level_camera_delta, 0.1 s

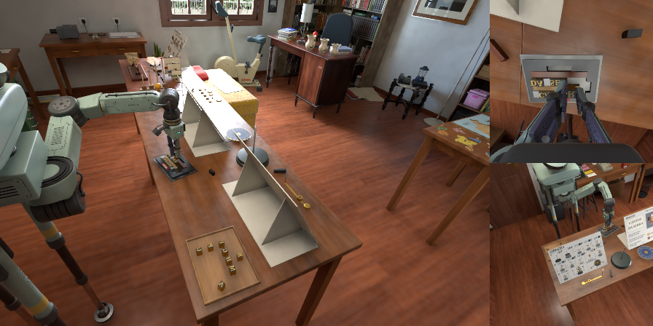R -262 657 921, 0 100 -1, 63 0 -78, 14. Base. Camera 746, 4 60 80, 100 -6 0

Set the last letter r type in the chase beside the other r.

R499516501500500500495 B500500500
